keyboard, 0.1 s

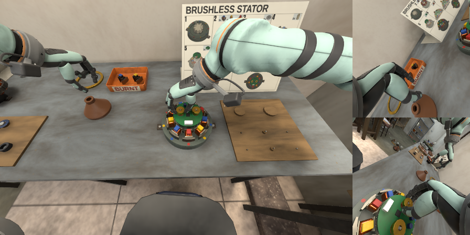R 9 284 212, 1 100 0, -99 1 12, 18, tips 13 24 104, 21 55 105, 5 55 105. L -253 229 265, 0 100 0, -32 0 -95, 16, tips 13 -19 104, 13 -59 105, 6 -36 62. Base. Head 3 41. Camera 1231, -1 84 54, 100 2 0

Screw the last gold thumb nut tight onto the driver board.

R> e11 x15
